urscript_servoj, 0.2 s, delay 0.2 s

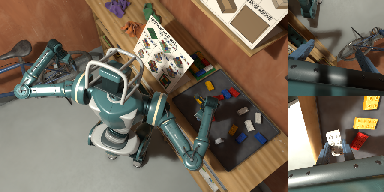R joints 80 140 -67 137 108 -96 117, 129 -463 87, 1 1 -100, 89 -46 0, 31. L joints 90 115 -62 135 110 -109 23, 200 424 117, 0 0 -100, 0 100 0, 110. Torso joints 256. Base. Camera -392 -274 1320, 40 13 -91, 29 -96 0
servoj([1.4049, 2.4378, -1.1617, 2.3881, 1.8877, -1.6715, 2.0424]) # right
rq_move(184) # right
servoj([1.5660, 2.0134, -1.0847, 2.3561, 1.9248, -1.8997, 0.4021]) # left
rq_move(0) # left
set_torso([0.256])
set_base([0.000, 0.000, 0.0000])

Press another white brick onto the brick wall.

servoj([1.3975, 2.4369, -1.1509, 2.3820, 1.8984, -1.6744, 2.0400]) # right
rq_move(203) # right
servoj([1.5674, 2.0140, -1.0826, 2.3575, 1.9267, -1.9012, 0.4034]) # left
set_base([-0.001, -0.001, 0.0041])
